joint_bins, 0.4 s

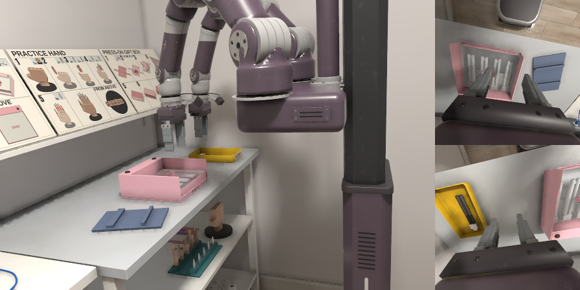R joints 23 45 17 93 5 21 -27, 459 -356 152, 7 0 -100, 0 100 0, 40. L joints -35 37 30 81 -1 33 35, 417 -57 176, 0 1 -100, 1 100 1, 66. Torso joints 808. Base. Camera -149 983 425, 37 -90 -22, -93 -36 -8

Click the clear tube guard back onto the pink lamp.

done
